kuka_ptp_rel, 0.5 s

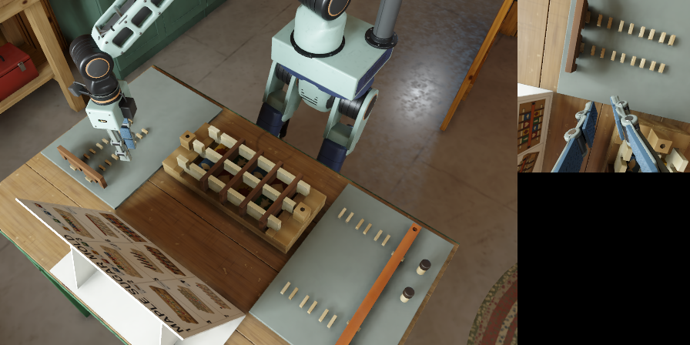R joints 14 43 -7 79 6 58 39, 584 -177 119, -1 1 -100, -87 -49 0, 26. Torso joints 404. Base. Camera 935 483 999, -46 -34 -82, -61 79 1

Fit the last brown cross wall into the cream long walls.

PTP_REL {A1 3.85, A2 17.77, A3 -4.78, A4 -30.32, A5 5.45, A6 13.05, A7 19.23}
